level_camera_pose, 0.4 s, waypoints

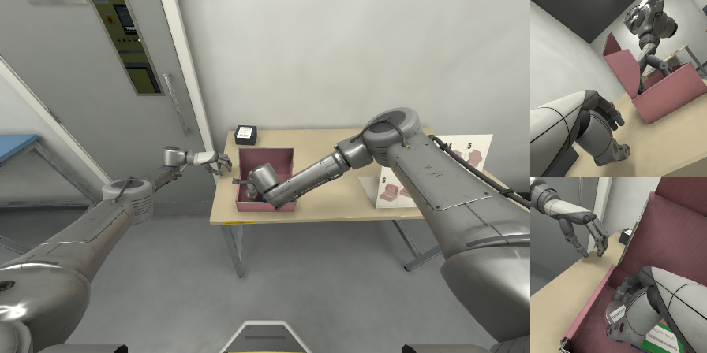R -64 591 494, -22 98 -1, 0 1 100, 44, tips 14 20 134, 26 77 135, 7 83 135, -11 76 131. L -192 582 614, 57 82 9, -81 58 -13, 34, tips 14 -26 134, 24 -76 136, 7 -76 135, -12 -76 132. Base. Head 0 45. Camera 637, 0 71 70, 100 0 0
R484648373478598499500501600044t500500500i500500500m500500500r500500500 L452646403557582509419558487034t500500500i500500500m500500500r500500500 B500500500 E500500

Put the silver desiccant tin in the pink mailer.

R484654374477597500500500600044t500499500m500501500r500501500 L452645403557582509419558487035i500499500
